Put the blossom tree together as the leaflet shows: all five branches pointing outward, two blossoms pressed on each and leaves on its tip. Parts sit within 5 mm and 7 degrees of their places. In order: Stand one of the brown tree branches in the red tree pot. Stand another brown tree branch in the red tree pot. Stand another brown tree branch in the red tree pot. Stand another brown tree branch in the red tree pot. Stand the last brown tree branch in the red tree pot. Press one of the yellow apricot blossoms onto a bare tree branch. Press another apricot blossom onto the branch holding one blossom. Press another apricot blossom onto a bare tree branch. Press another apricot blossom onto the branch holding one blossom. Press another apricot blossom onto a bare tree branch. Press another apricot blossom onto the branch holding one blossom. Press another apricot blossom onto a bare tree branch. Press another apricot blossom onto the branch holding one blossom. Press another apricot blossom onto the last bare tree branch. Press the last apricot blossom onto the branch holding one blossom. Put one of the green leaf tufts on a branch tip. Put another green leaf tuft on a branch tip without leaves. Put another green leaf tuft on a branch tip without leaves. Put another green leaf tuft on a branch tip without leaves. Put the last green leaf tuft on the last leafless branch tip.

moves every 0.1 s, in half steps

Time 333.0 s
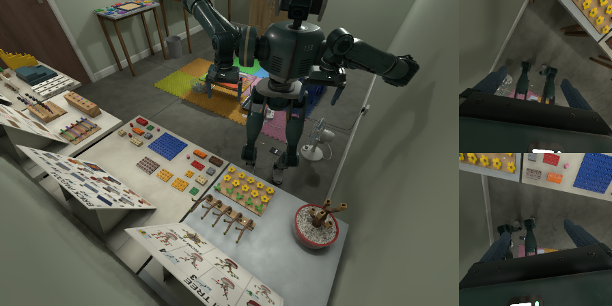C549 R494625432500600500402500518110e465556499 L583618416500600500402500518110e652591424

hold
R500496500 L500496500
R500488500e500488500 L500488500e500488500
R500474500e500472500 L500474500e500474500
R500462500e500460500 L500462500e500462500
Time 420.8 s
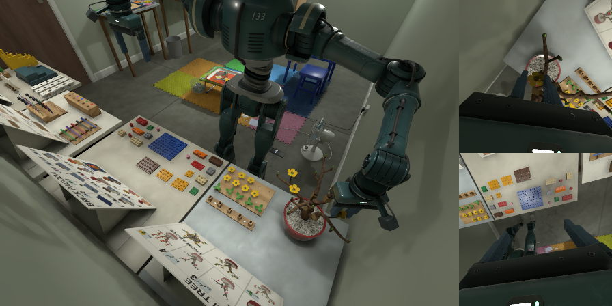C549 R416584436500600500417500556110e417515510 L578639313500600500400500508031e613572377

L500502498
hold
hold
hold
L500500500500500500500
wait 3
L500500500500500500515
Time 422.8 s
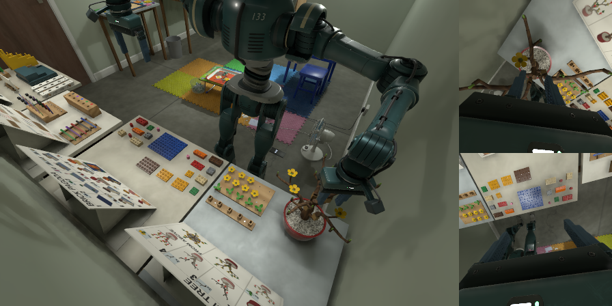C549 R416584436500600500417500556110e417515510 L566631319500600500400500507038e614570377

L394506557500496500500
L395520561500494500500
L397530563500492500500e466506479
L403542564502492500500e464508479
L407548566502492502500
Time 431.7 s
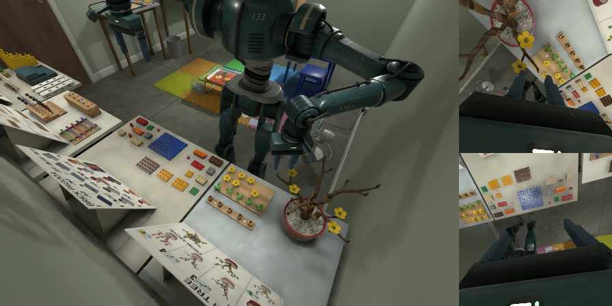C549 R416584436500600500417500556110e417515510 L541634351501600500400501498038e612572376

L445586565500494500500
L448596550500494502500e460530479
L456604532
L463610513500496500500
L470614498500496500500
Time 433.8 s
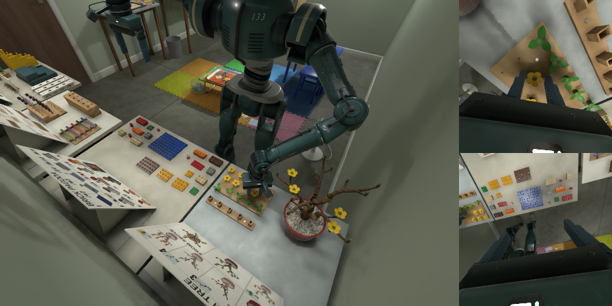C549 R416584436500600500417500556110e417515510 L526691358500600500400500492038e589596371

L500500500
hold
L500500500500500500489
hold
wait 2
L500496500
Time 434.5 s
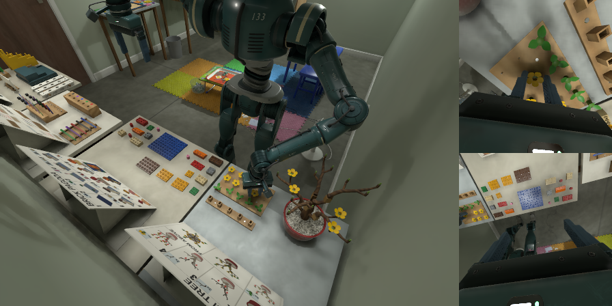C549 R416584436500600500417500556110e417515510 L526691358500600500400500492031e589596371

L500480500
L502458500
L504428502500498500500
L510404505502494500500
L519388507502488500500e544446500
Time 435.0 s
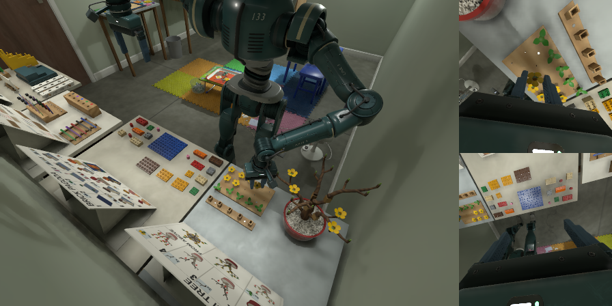C549 R416584436500600500417500556110e417515510 L528673358500600500401500489031e594590371

L527384510500482500500e549444506
L535386511500478500500
L545388508502476500500
L556394501502474498500
L568402492502472498500
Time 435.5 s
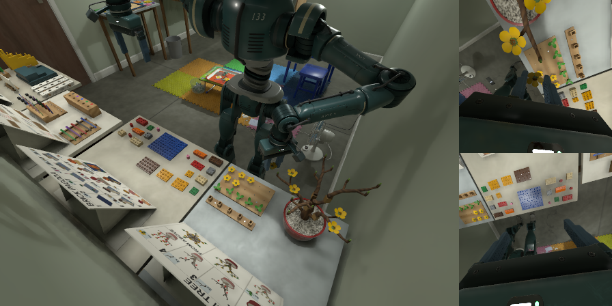C549 R416584436500600500417500556110e417515510 L539644360500600500405500468031e610577375

L583416479502472500500
L593430464502474500500
L597446454500478498500
L594458448500482498500
L581468455500488500500
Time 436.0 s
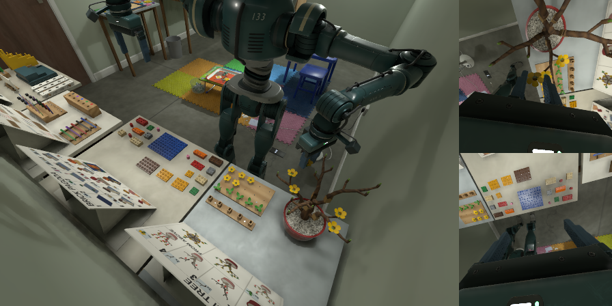C549 R416584436500600500417500556110e417515510 L563628349500600500414500449031e625569387

L563480467
L538496479
L517506491
L504508498
hold
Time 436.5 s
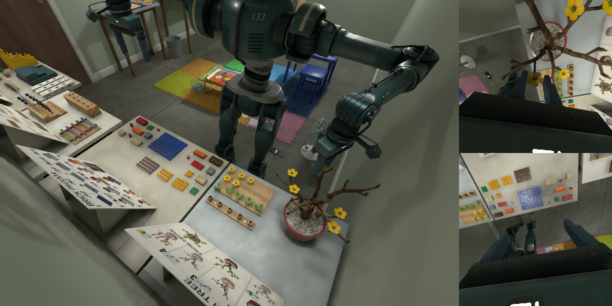C549 R416584436500600500417500556110e417515510 L570627345500600500414500449031e629568391

L500500500
hold
L498502500
L496512504
L495520508
L497518506
L498514502
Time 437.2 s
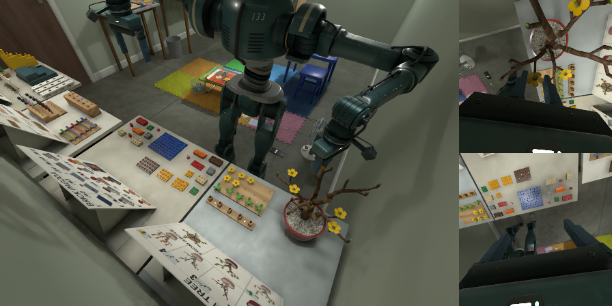C549 R416584436500600500417500556110e417515510 L569630346500600500414500449031e629568391

L500514500
L500516500
L500514500
L500512500
hold
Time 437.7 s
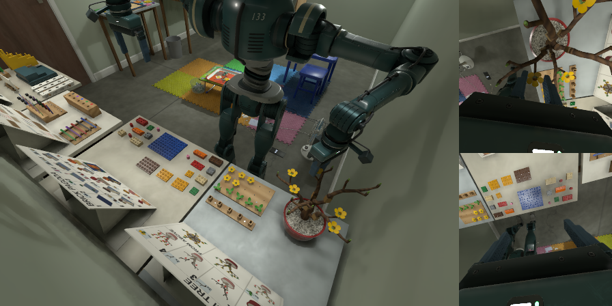C549 R416584436500600500417500556110e417515510 L569634346500600500414500449031e628569391

hold
L500504500500498500514
L500504500502498500507
L500502500
L500488500
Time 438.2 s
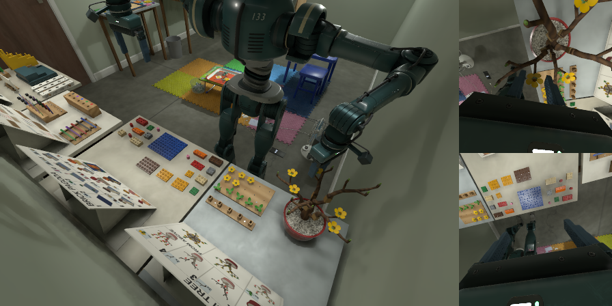C549 R416584436500600500417500556110e417515510 L569634346500600501415500448038e628569390

L500472500
L492466505
L481470514
L456488528
L429510542500498500500
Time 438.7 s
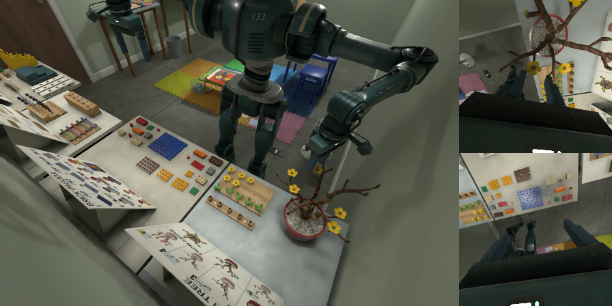C549 R416584436500600500417500556110e417515510 L564628349500600500415500448038e627569389

L412534551500496500500
L408554554500494500500
L412572551500492500500
L420582549500490500500
L427592544500490500500e436538459
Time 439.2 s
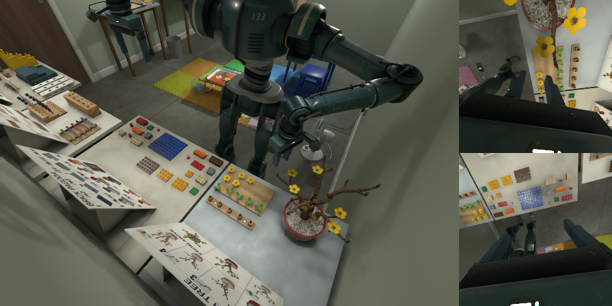C549 R416584436500600500417500556110e417515510 L542643363501600500418501443038e614577378

L433600540500490502500
L439604535500490502500
L445608535500492502500
L454606528498494500500
L467604519498496500500
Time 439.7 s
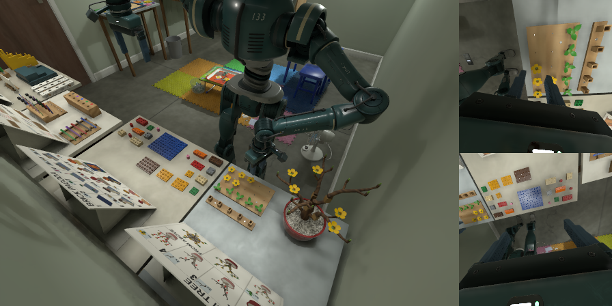C549 R416584436500600500417500556110e417515510 L526671373501600500423501436038e597591372

L479584512
L492556505
L498528500
Le498498498
hold
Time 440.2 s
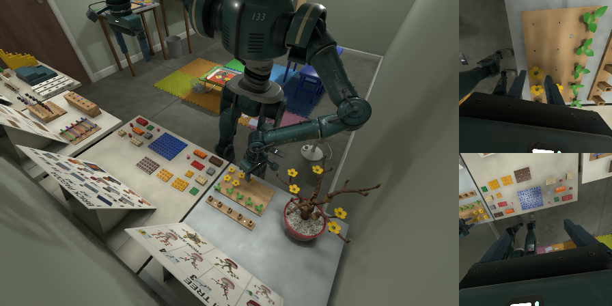C549 R416584436500600500417500556110e417515510 L524684374500600500423500436038e592598373

hold
hold
L500510500502498500500
L500524500502496500500
L500532500500496500500
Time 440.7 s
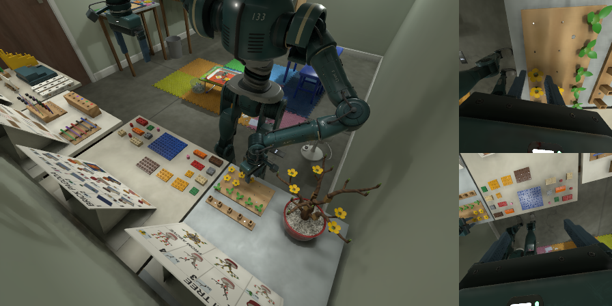C549 R416584436500600500417500556110e417515510 L523687374500600501425501434038e591598373

L500530500
L500520500
L500508500
hold
hold
L500500500500500500489
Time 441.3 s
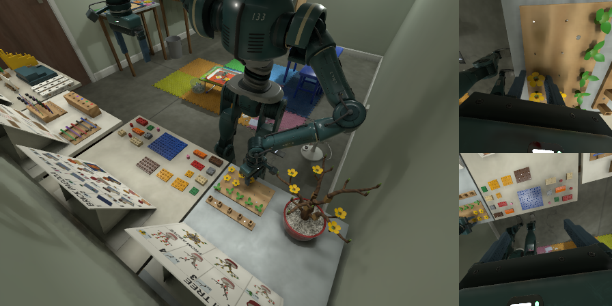C549 R416584436500600500417500556110e417515510 L523691374500600500425500434038e590600374

hold
hold
hold
hold
L500490500500500500495
L500474500
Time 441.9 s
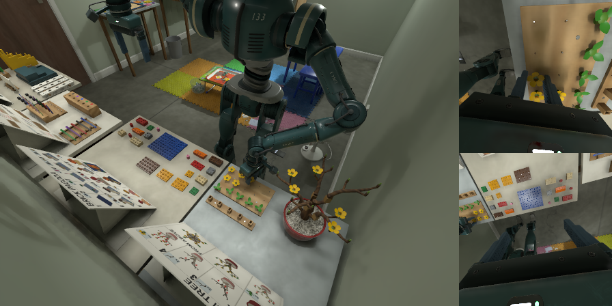C549 R416584436500600500417500556110e417515510 L523689374500600500425500434031e590600373

L504446498
L514418495500498500500
L529400490500492500500
L545394484500488500500e559438505
L557396481502484500500e565434513
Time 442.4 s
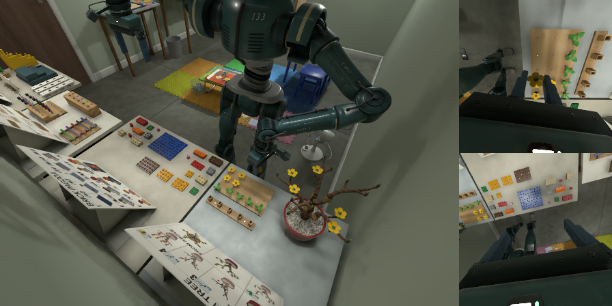C549 R416584436500600500417500556110e417515510 L531666372500600500429500429031e601589373

L563400481502482500500
L566404479502480498500
L572408476500478498500
L576412472500476500500
L580416469500476500500
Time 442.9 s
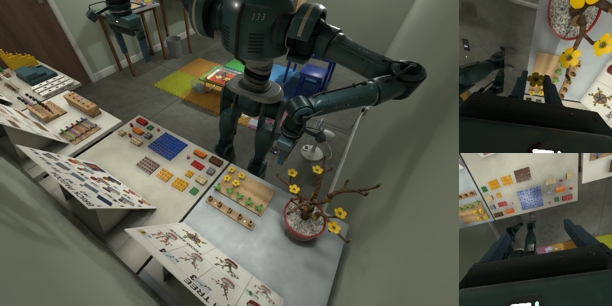C549 R416584436500600500417500556110e417515510 L549641365499600500444500417031e620575382

L585422465502478498500
L591432462502480498500
L597446458500482500500
L601456458500484500500
L595468462500488500500
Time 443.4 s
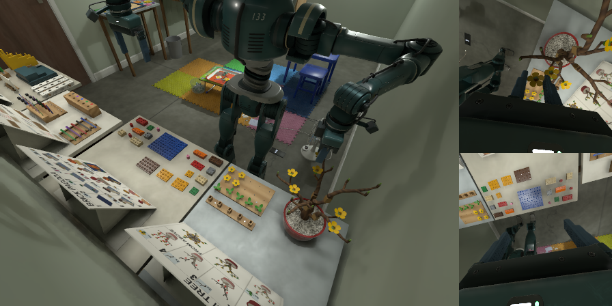C549 R416584436500600500417500556110e417515510 L574625354499600501459500409031e633566397

L580482469500492498500
L555496479
L525506488
L508508495
hold
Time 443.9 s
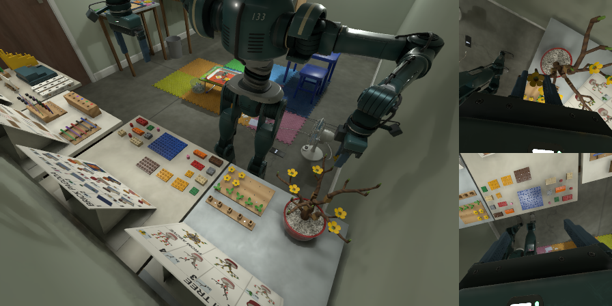C549 R416584436500600500417500556110e417515510 L583625350500600501461501408031e636564402

hold
hold
L500506500
L496516500
L496520500
L498518500
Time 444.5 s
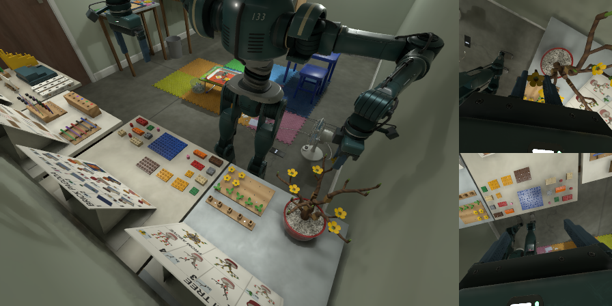C549 R416584436500600500417500556110e417515510 L583628350500600500461501408031e636564402

L500516500
L500514500
L498514500
L500514500
L500510500
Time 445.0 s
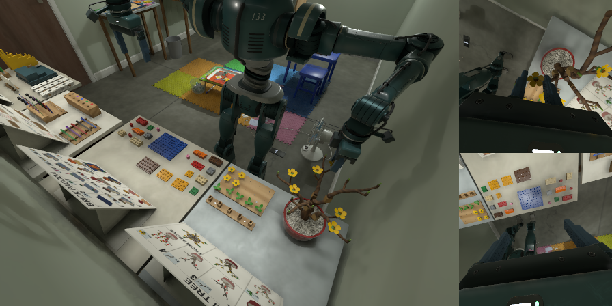C549 R416584436500600500417500556110e417515510 L583631350500600500461500408031e636564401

hold
hold
L500500498
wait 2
L500502500
hold
L500502500500500500515
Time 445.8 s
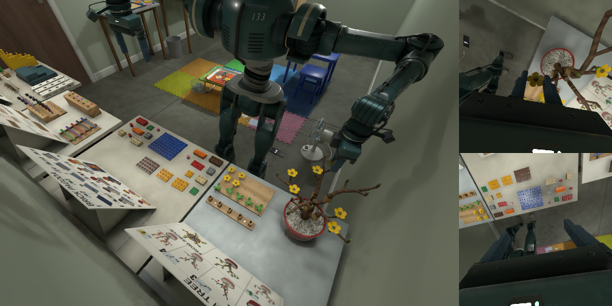C549 R416584436500600500417500556110e417515510 L583631350500600500461500408031e636564401

L500502500500500500507
hold
hold
L500494500
L500480502
L494470504
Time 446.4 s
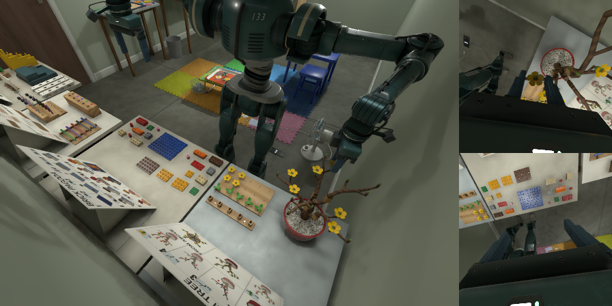C549 R416584436500600500417500556110e417515510 L583630350500600500461500408038e636564402

L487470507500502500500
L465478513500506500500
L434490523500514500500
L411506535500522500500
L401524540500530500500
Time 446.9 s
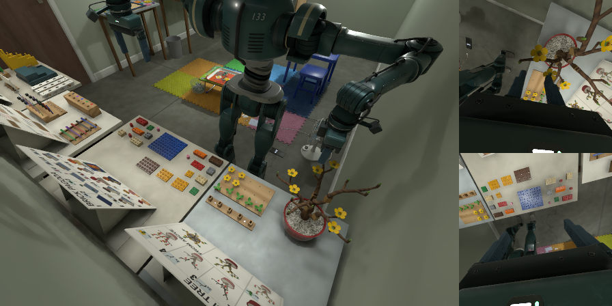C549 R416584436500600500417500556110e417515510 L570626355500600500452500412038e633566396

L401540540500536500500
L401552542502540502500
L405560540502544502500
L407568538500546500500
L413572537500548500500e429546448
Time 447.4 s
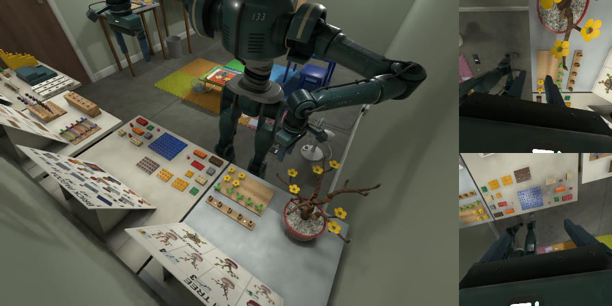C549 R416584436500600500417500556110e417515510 L545640367501600501423501436038e618577381

L417576535500548502500e428546456
L420580533500546502500e425548462
L424586532500544500500e421552468
L428590530498542500500
L432592528498538502500
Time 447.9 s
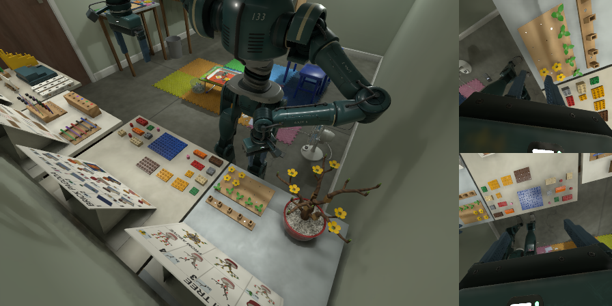C549 R416584436500600500417500556110e417515510 L524662376501600500404501473038e597590372

L442592525500530502500
L457588520500522502500
L475574512500514500500
L488550505500508500500
L498528500
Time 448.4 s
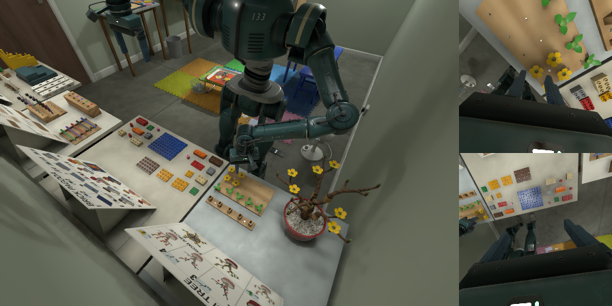C549 R416584436500600500417500556110e417515510 L514683380501600501400501491038e584602373

L502512500
hold
hold
L500500500
L498512500
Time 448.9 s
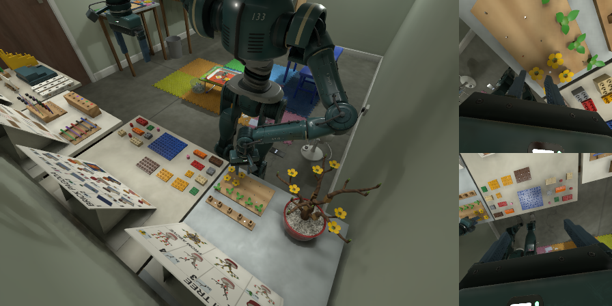C549 R416584436500600500417500556110e417515510 L515684380500600500400500492038e584602373

L496526502
L498532502
L500528500
L500516500498500502500
L500506500
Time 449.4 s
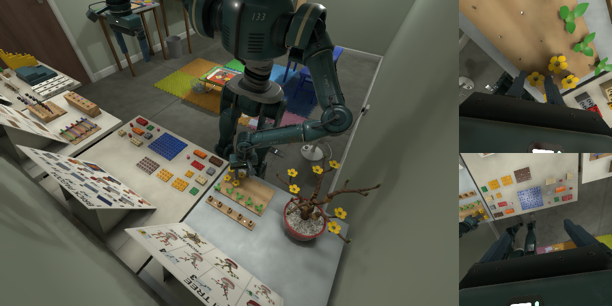C549 R416584436500600500417500556110e417515510 L514691381500600500400500491038e583605374

hold
hold
L500500500500500500489
hold
hold
hold
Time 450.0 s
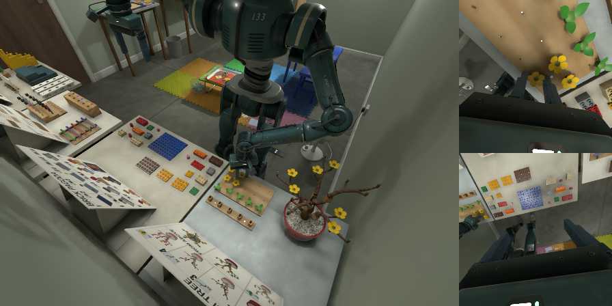C549 R416584436500600500417500556110e417515510 L514691381500600500400500491031e583605374

L500494500
L500480500500500500495
L504456496
L509430491
L521412484
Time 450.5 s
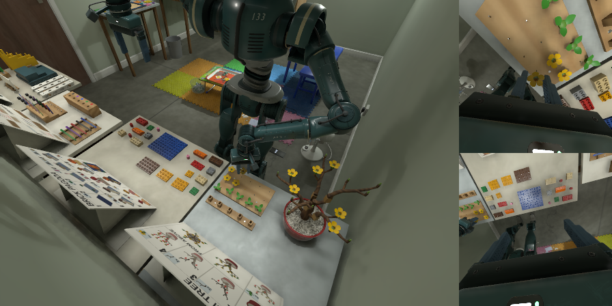C549 R416584436500600500417500556110e417515510 L516679379499600500400499492031e586602373

L538404477502502498500e547442488
L552402468502504498500
L557406461500504500500
L561410459500506500500
L567414458502506498500
